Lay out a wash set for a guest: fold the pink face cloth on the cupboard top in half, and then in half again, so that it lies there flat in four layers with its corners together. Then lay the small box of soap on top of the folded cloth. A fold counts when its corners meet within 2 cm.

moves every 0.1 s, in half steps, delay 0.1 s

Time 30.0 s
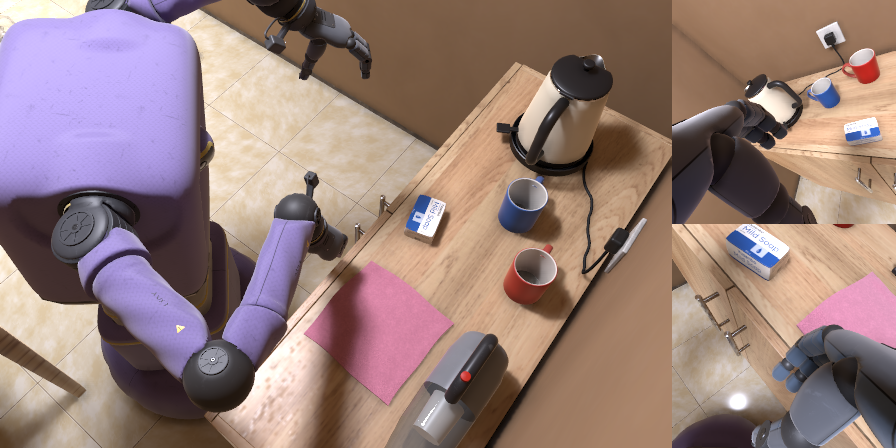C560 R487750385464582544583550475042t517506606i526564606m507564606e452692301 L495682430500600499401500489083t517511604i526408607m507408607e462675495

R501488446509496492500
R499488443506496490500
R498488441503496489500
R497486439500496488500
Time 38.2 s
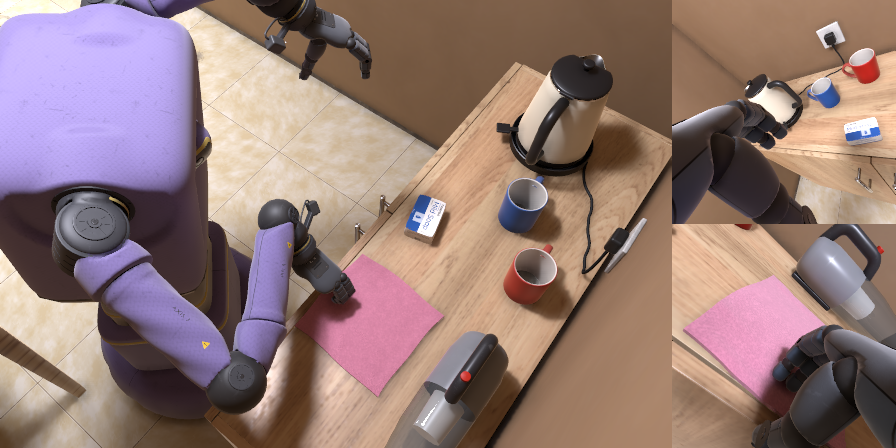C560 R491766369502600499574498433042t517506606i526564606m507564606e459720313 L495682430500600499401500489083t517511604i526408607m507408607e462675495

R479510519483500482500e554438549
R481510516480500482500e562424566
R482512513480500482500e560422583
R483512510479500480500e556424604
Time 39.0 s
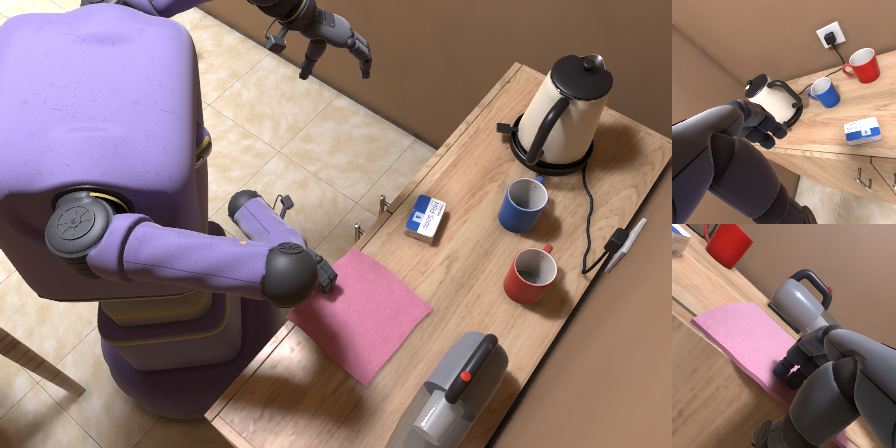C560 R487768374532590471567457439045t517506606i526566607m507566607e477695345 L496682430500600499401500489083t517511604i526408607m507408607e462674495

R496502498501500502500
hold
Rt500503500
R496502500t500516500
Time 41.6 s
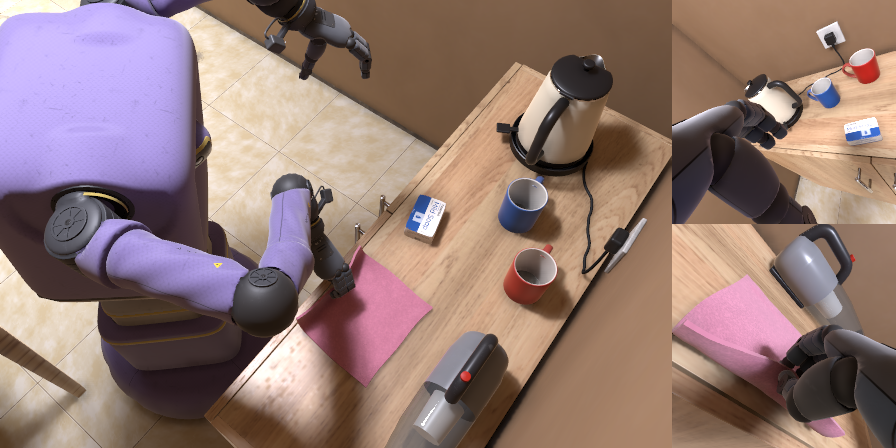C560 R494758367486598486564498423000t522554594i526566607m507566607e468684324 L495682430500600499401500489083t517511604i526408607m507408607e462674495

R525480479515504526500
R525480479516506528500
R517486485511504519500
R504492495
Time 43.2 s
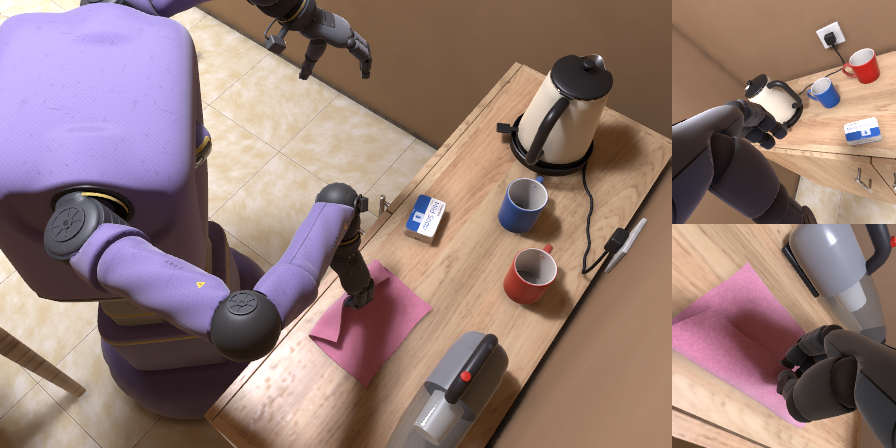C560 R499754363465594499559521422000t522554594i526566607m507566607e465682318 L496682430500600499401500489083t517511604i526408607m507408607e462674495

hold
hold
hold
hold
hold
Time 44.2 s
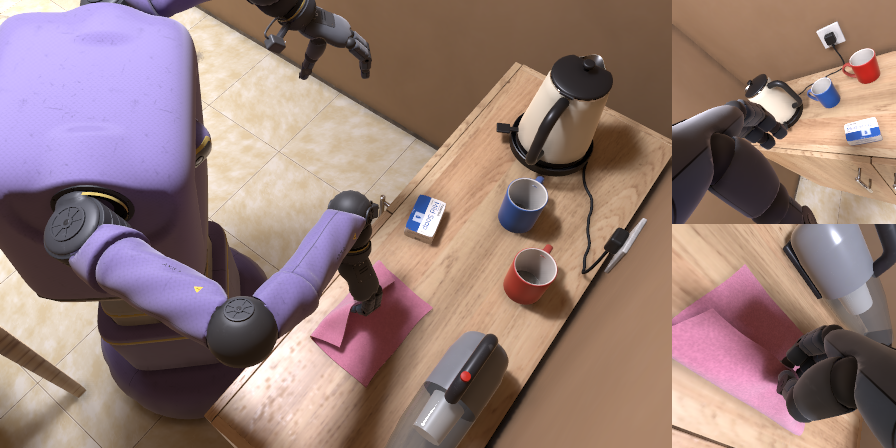C560 R505753357458590506556532424000t522554594i526566607m507566607e463685315 L495682430500600499401500489083t517511604i526408607m507408607e462674495

R556506444516500516500
R551512452512500512500
R541518460507500508500
R535522468
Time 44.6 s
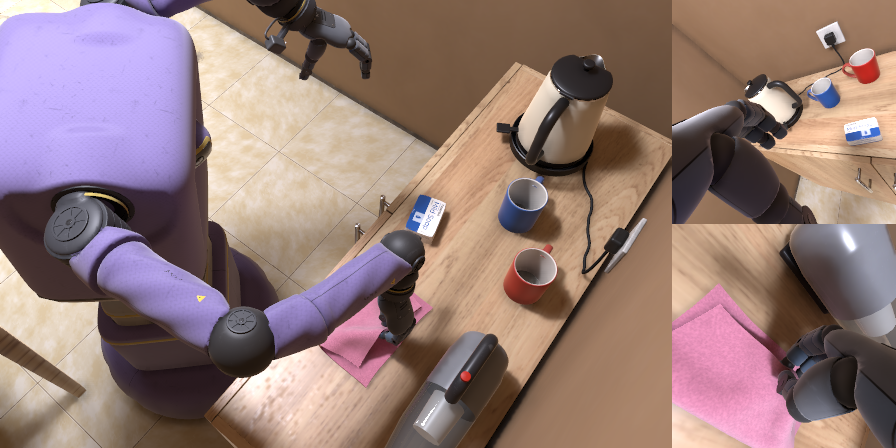C560 R518756345447583516551547428000t522554594i526566607m507566607e465689316 L496682430500600499401500489083t517511604i526408607m507408607e462674495

R525522476
R516518484
R508508493
R502500499
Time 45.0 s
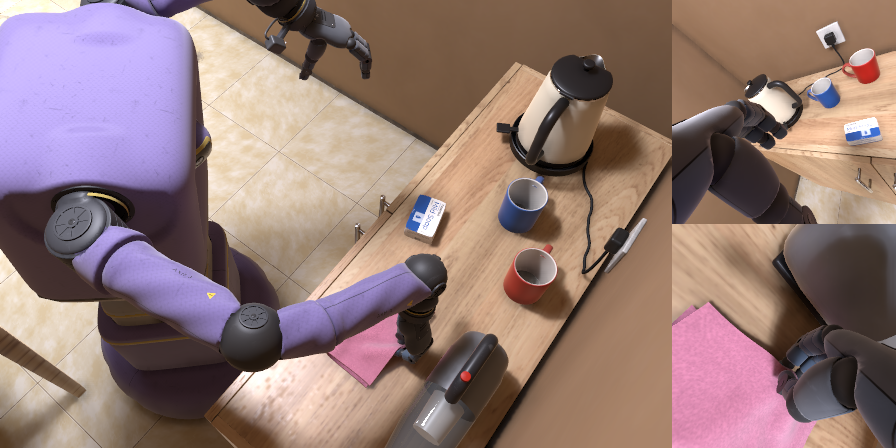C560 R523761340446583517551548428000t522554594i526566607m507566607e467692318 L496682430500600499401500489083t517511604i526408607m507408607e462674495

hold
R497496502499500498500
hold
hold
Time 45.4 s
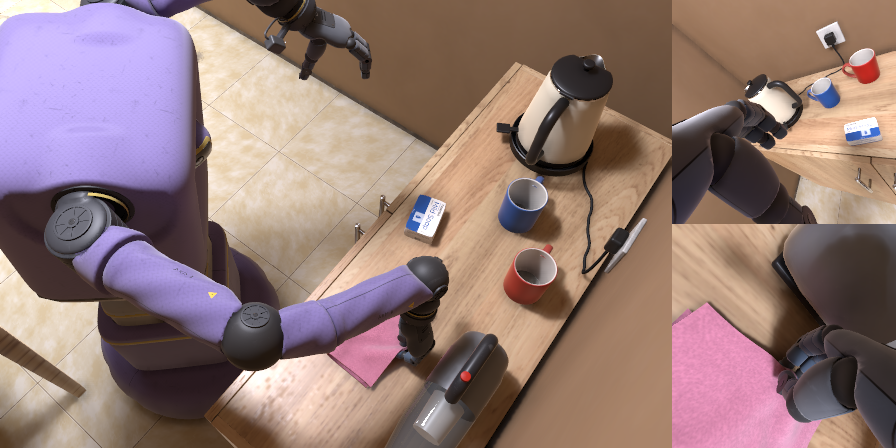C560 R523761340447583516552547428000t522554594i526566607m507566607e466692318 L496682430500600499401500489083t517511604i526408607m507408607e462674495

R492498507
R486500513e502494503
hold
hold
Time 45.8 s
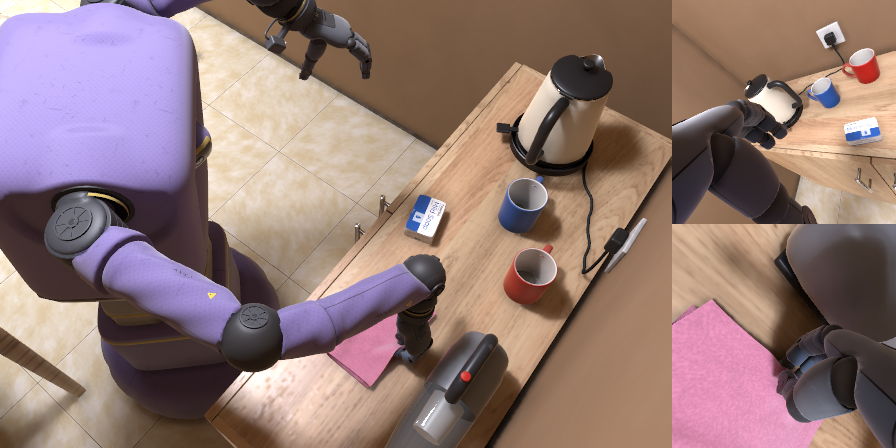C560 R522761341447583516552547428000t522554594i526566607m507566607e466691318 L496682430500600499401500489083t517511604i526408607m507408607e462675495

hold
R497498502
hold
hold
Rt498491506
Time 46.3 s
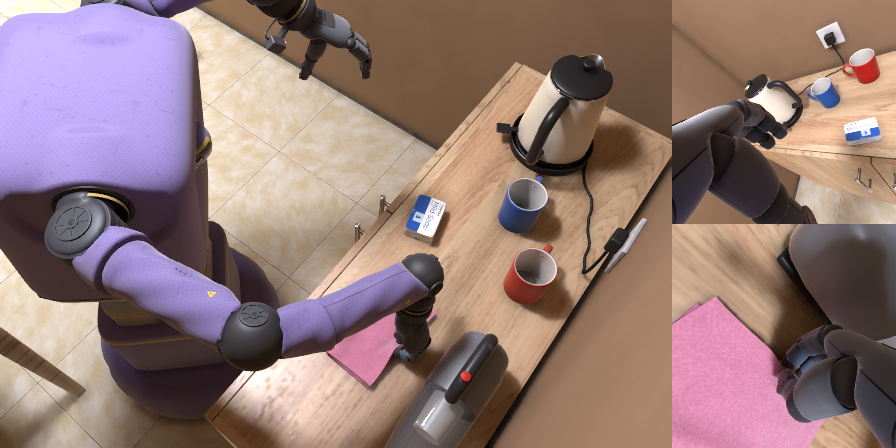C560 R522761341447583516552547428000t522554594i526566607m507566607e466691318 L496682430500600499401500489083t517511604i526408607m507408607e462675495

Rt496478511
Rt498479509
Rt499479507
Rt499479504
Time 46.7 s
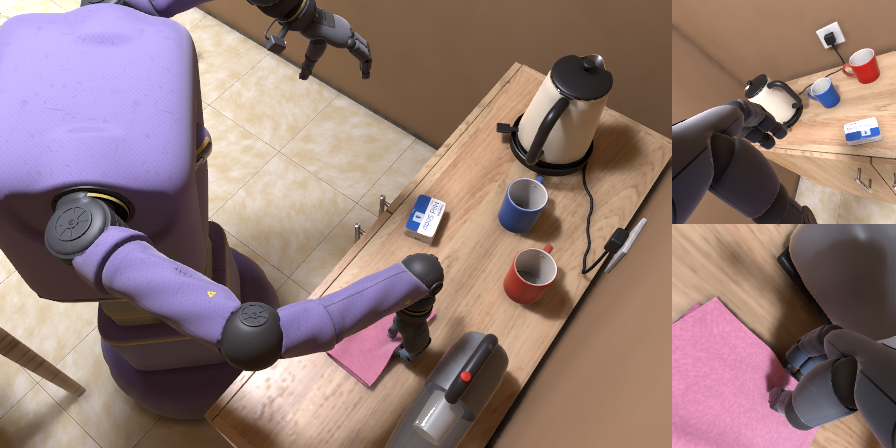C560 R522761341447583516552547428014t519534604i526564607m507564607e466691318 L496682430500600499401500489083t517511604i526408607m507408607e462675495

Rt498479502
Rt498481501
Rt498484499
Rt499490499
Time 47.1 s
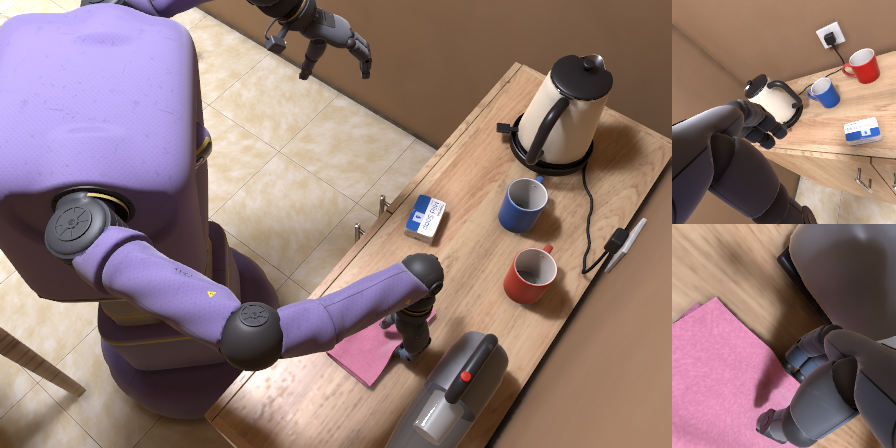C560 R522761341447583516552547428037t517512606i526564607m507564607e466691318 L496682430500600499401500489083t517511604i526408607m507408607e462675495

hold
hold
hold
R501490497506496487500
R501484495514494473500
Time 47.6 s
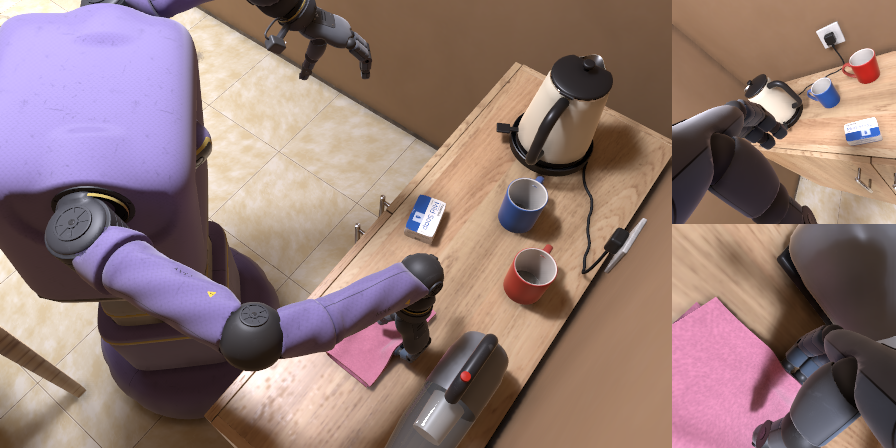C560 R522761341448584516552547429042t516506605i526564607m507564607e465691316 L496682430500600499401500489083t517511604i526408607m507408607e462675495

R502480492516494468500
R500478493511492468500
R499470498501494467500
R497462502493494467500
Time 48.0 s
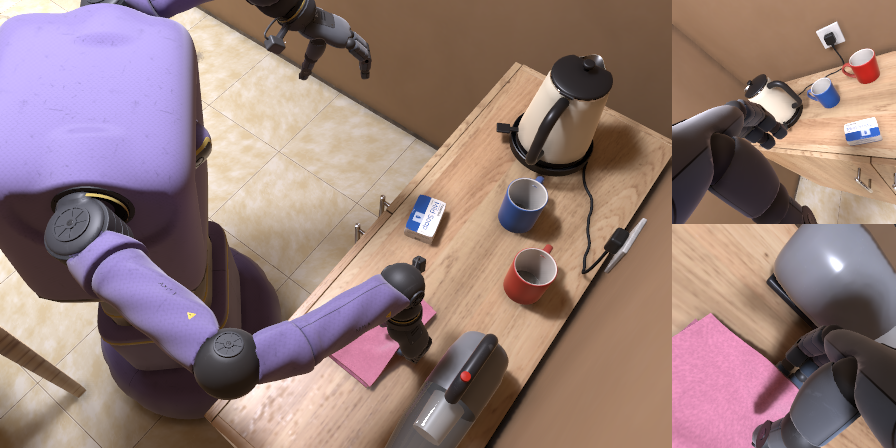C560 R523757339468592522567539436042t516506605i526564607m507564607e456689305 L495682430500600499401500489083t517511604i526408607m507408607e462675495

R490462503486490471500
R484468500484484477500
R480480498490476483500
R479492496497468490500e470498476
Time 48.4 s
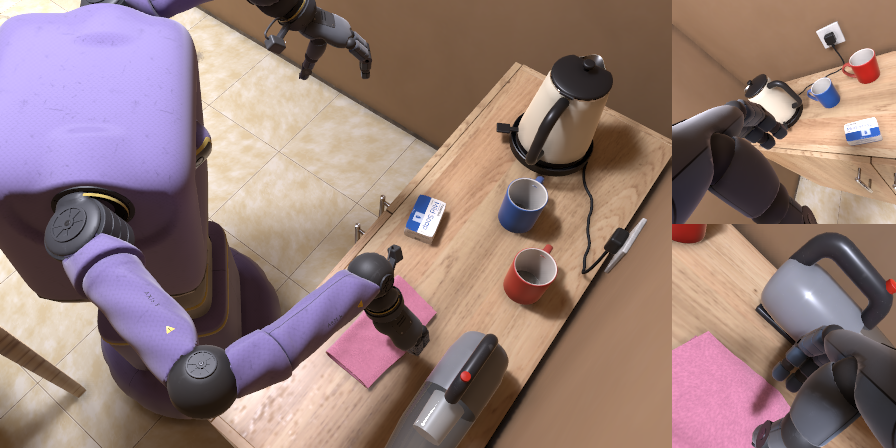C560 R522751339486598511579518441042t516506605i526564607m507564607e450688300 L496682430500600499401500489083t517511604i526408607m507408607e462675495

R479498496499466494500
R481500495500466496500
R480502493500464496500
R478500494500464496500
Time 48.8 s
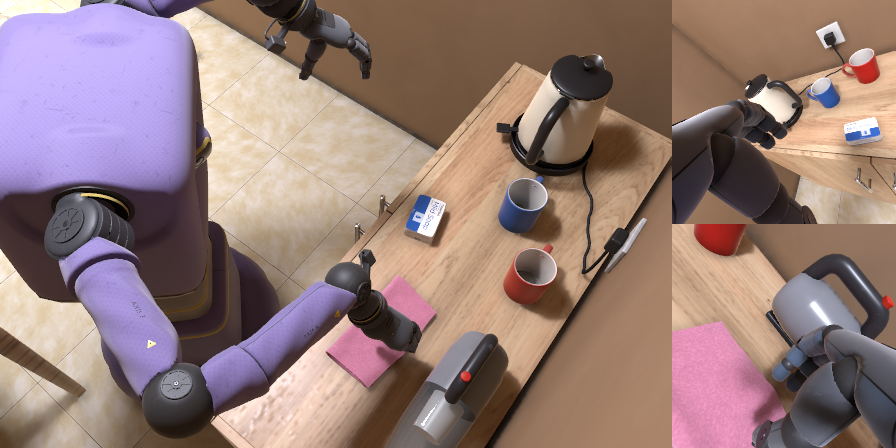C560 R518751337488599507592513463042t516506605i526564607m507564607e442689294 L496682430500600499401500489083t517511604i526408607m507408607e462675495

R479500496501464495500
R481500495501464495500
R480502493501464497500
R479500496501464497500
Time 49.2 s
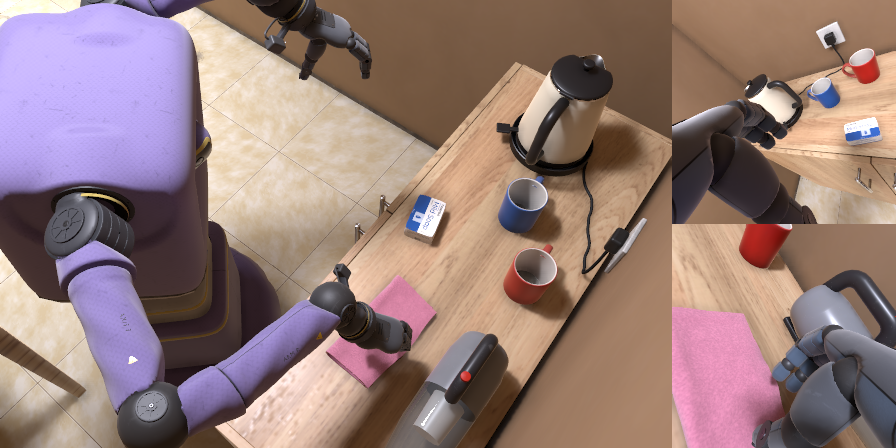C560 R514752336490599504599510489042t516506605i526564607m507564607e435692290 L495682430500600499401500489083t517511604i526408607m507408607e462675495

R481500495501464495500
R481500495501466495500
R481500495500466496500
R481500495500464496500
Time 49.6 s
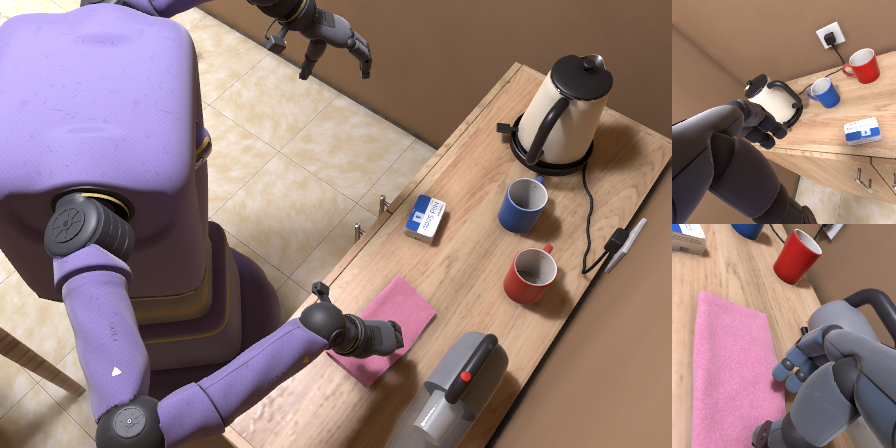C560 R510753334493600502598507516042t516506605i526564607m507564607e428695287 L495682430500600499401500489083t517511604i526408607m507408607e462675495

R480502493500464496500
R480502493500464496500
R479500496501464495500
R479500496501464495500
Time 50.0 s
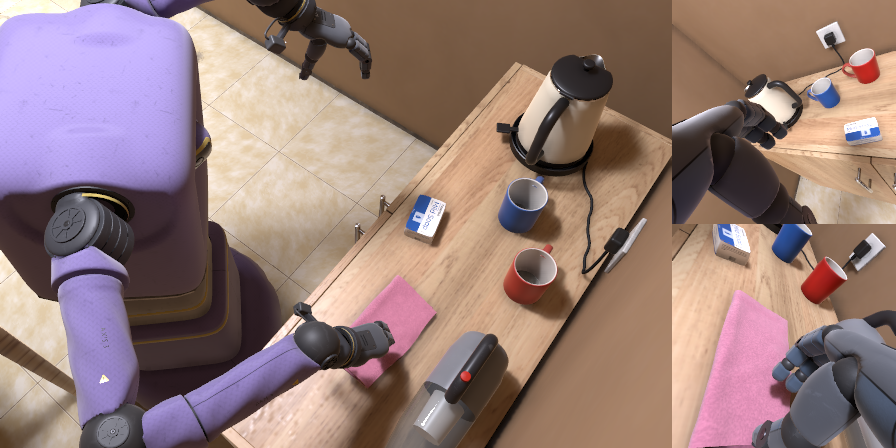C560 R507754332496600501590504542042t516506605i526564607m507564607e423697285 L496682430500600499401500489083t517511604i526408607m507408607e462675495

R480500493500464496500
R479502492500464496500
R477502493500464496500
R478502494500466496500
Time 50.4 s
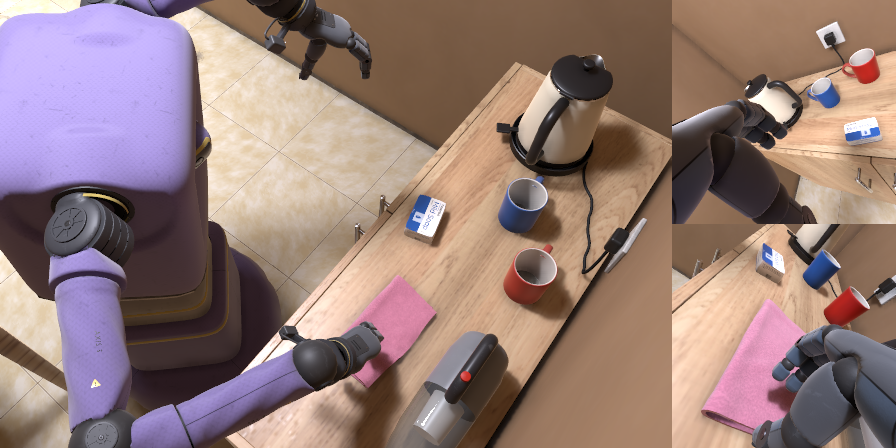C560 R502755330499600500576500565042t516506605i526564607m507564607e420698284 L496682430500600499401500489083t517511604i526408607m507408607e462675495

R487498498501480497500
hold
hold
hold
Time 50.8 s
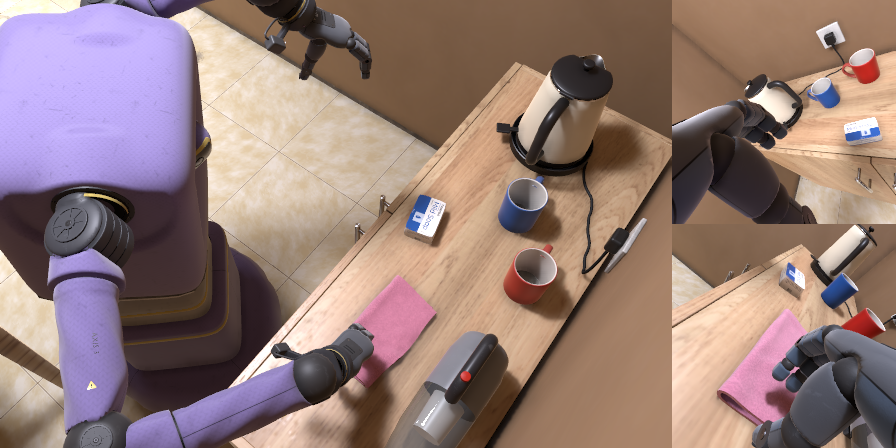C560 R501755330501600501567499574042t516506605i526564607m507564607e419698284 L496682430500600499401500489083t517511604i526408607m507408607e462675495

R498518497
R499536491497502499500
R500536493
R501526497
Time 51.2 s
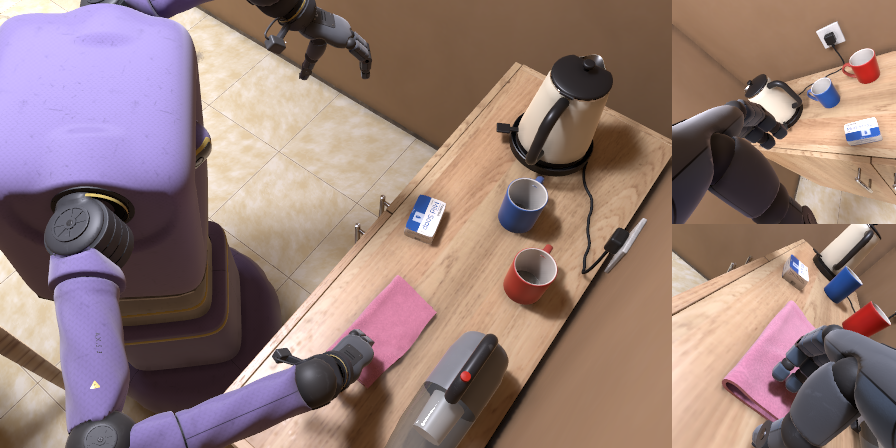C560 R501761328501600500568500573042t516506605i526564607m507564607e420699284 L496682430500600499401500489083t517511604i526408607m507408607e462675495

R498522501500500500500
R497520502
R498510501
hold
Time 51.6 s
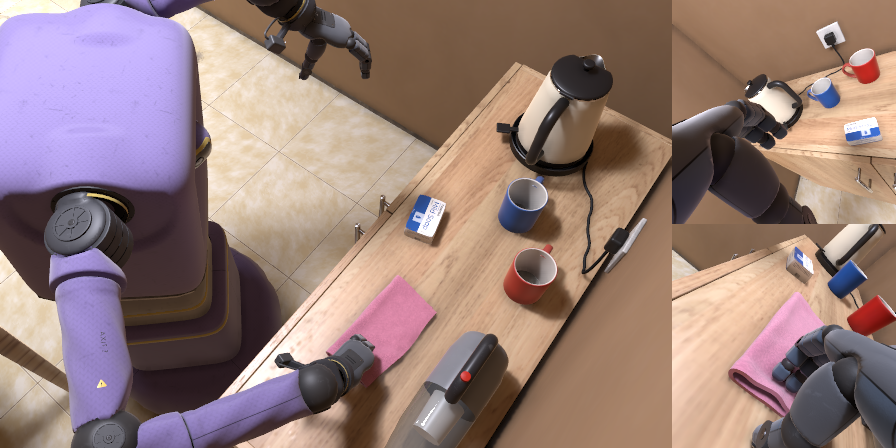C560 R501765328501600500568499573041t516506605i526563606m507563606e421699284 L495682430500600499401500489083t517511604i526408607m507408607e462675495

hold
R482508513499516503500
R471508526499530503500
R465508535499536503500
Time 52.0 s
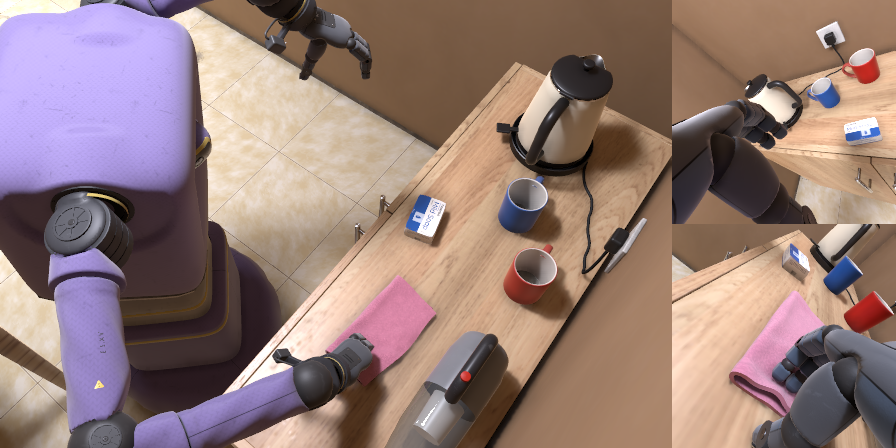C560 R499765331501600500576499565041t516506605i526562606m507562606e419699284 L496682430500600499401500489083t517511604i526408607m507408607e462675495

R466508536499536503500
R467508538499536503500
R469508539498536504500
R473508541498536504500
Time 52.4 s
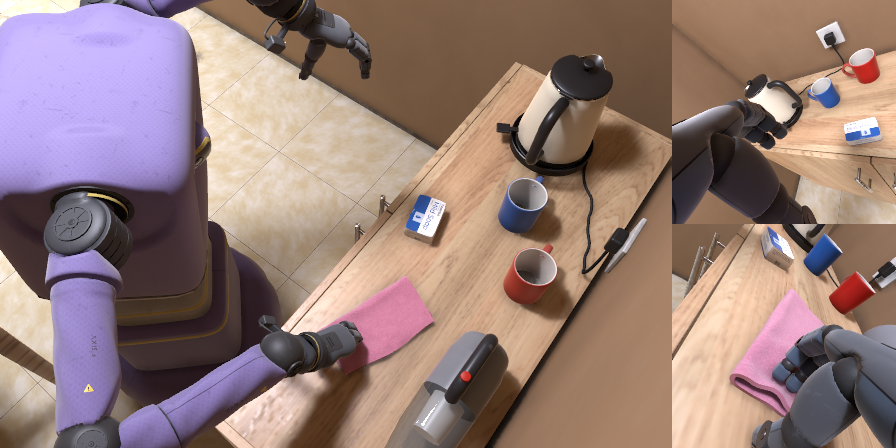C560 R494765338502600500591499543041t516506605i526563606m507563606e416700283 L495682430500600499401500489083t517511604i526408607m507408607e462675495

R477508544500538504500
R479508543500538504500
R483508542499536503500
R485508546499536503500e564494518
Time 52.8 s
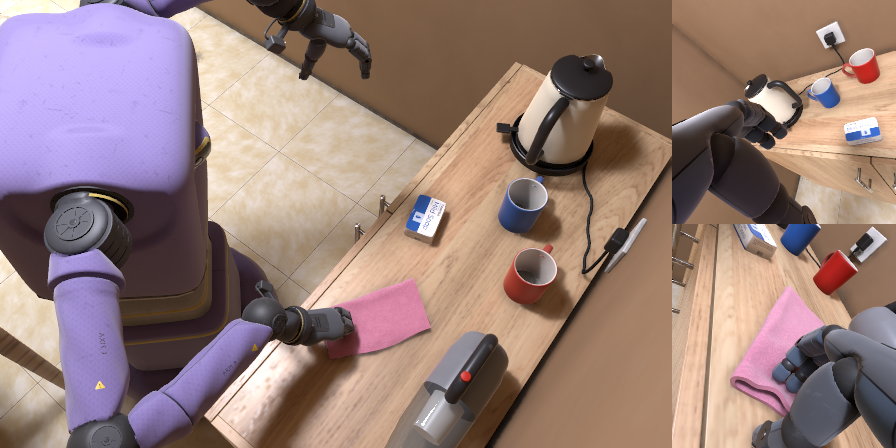C560 R490765346502600500599498516041t516506605i526562606m507562606e422700285 L495682430500600499401500489083t517511604i526408607m507408607e462675495

R488508546500536504500e575490526
R491508544500538504500
R494508545499538503500
R497508546499536503500
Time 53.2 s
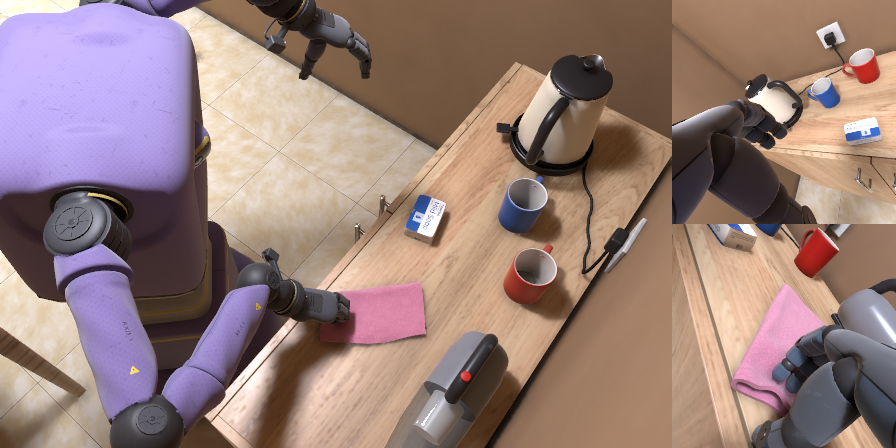C560 R490765356502600500599498488041t516506605i526562606m507562606e438698291 L495682430500600499401500489083t517511604i526408607m507408607e462675495

R498508545499536503500
R502508543500536504500
R505508544500536504500e576504562
R507508544500536504500e572500564
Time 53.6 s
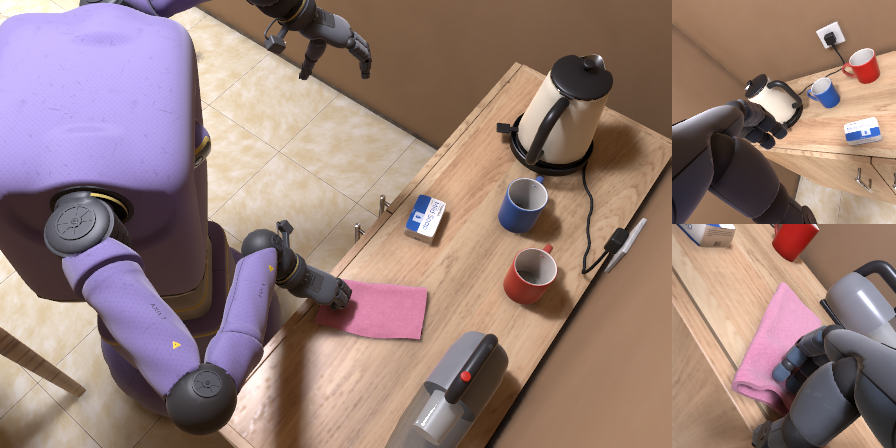C560 R491765364501600499592498461041t516506605i526562606m507562606e454699303 L495682430500600499401500489083t517511604i526408607m507408607e462675495

R509508543499536503500e567500572
R513508541499536503500e558504568
R513508539500534500500e547514565
R499510533492522491500e540518560
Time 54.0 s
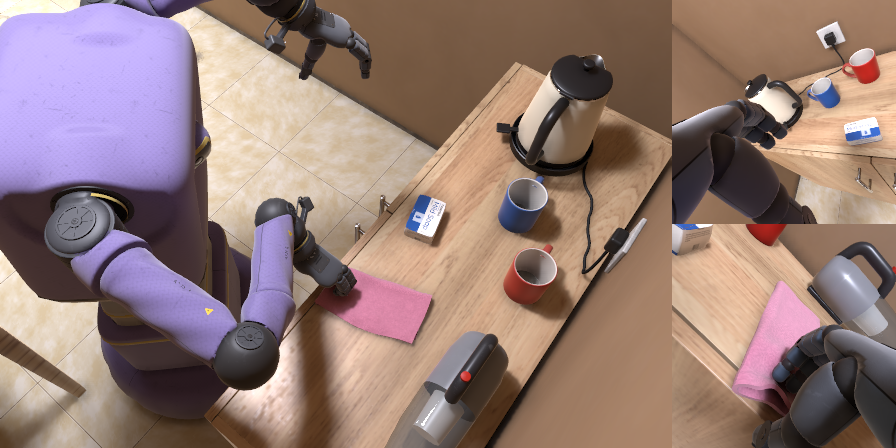C560 R494765373502600498579498438041t516506605i526562606m507562606e466699317 L495682430500600499401500489083t517511604i526408607m507408607e462675495

R483514526483508480500e537522567
R475516521478500474500
R476516519476498475500e531522570
R479518515476500475500e537488592
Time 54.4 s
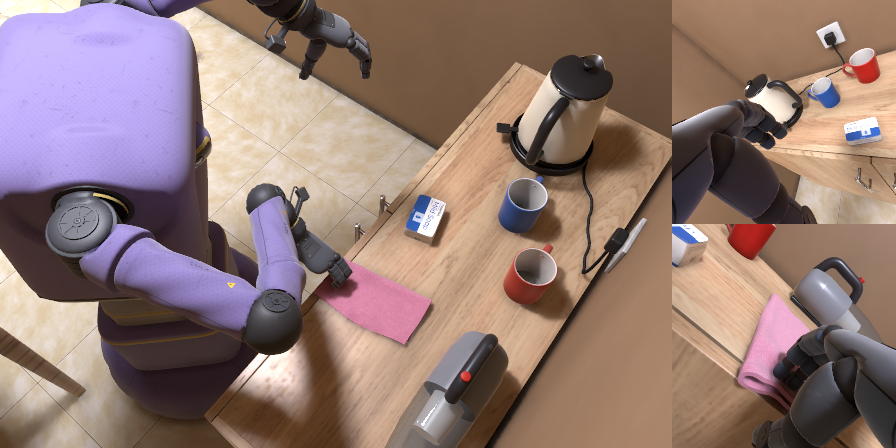C560 R491767377521596482574473438045t516506605i526567607m507567607e473703331 L496682430500600499401500489083t517511604i526408607m507408607e462675495

R484516509479500475500e536458609
R490510503486500485500e521464576
Re506490526
R496504498
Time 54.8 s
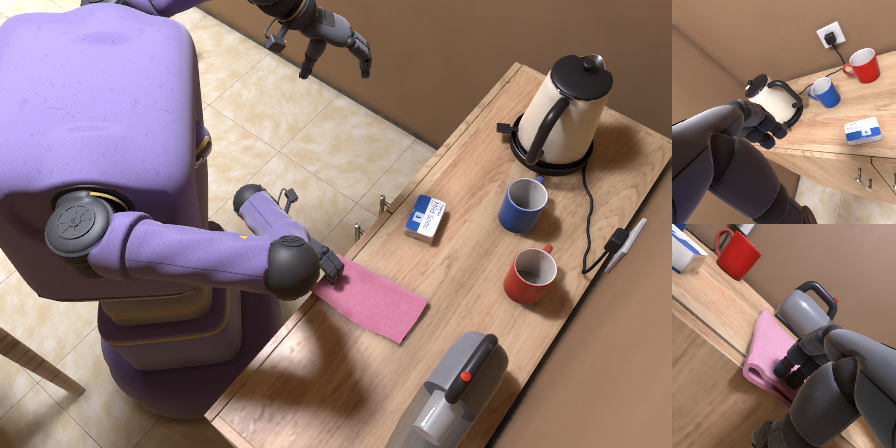C560 R490768378533590472569457442046t516506605i526567607m507567607e478697346 L495682430500600499401500489083t517511604i526408607m507408607e462675495

hold
Rt500510500
Rt499516501
Rt500522499
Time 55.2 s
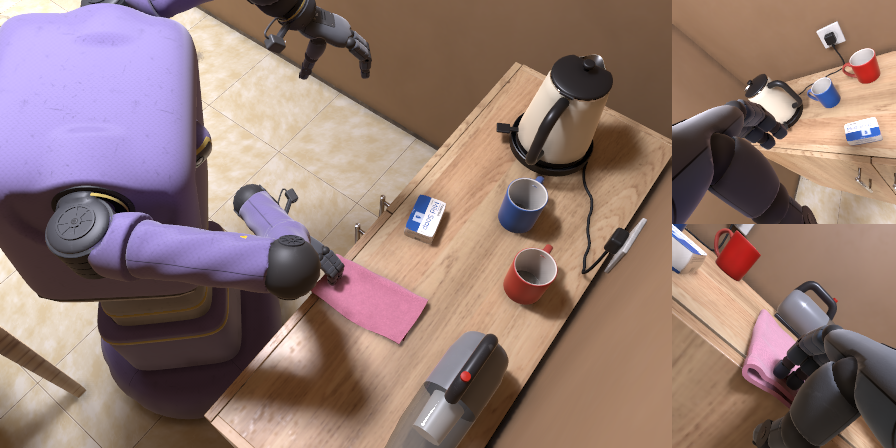C560 R490768378533590473569457442038t516513606i526567607m507567607e478697346 L495682430500600499401500489083t517511604i526408607m507408607e462675495

Rt502525495
Rt503524493
Rt504523491
Rt504519492
